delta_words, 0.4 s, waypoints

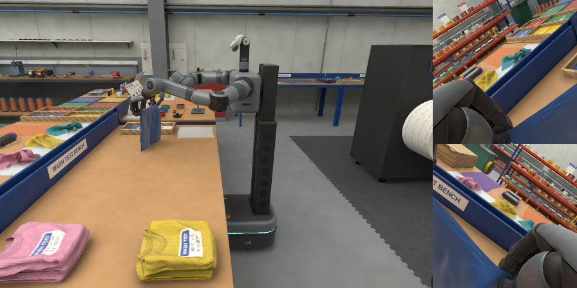R -382 365 1704, -16 98 -10, -98 -17 -10, 0, tips 14 46 121, 24 56 124, 6 57 124, -13 52 121. L -436 363 1483, -12 98 18, 94 17 -29, 0, tips 14 -50 120, 24 -54 124, 6 -55 125, -13 -49 121. Base. Camera 606, 0 35 94, 100 -1 0

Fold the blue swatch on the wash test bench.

R right 22 down 19 near 4 tipaway 0t507523488i498482492m500491496r500500500 L right 22 down 19 near 8 tipaway 0t507480489i498518491m500511494r500500500 B500500500
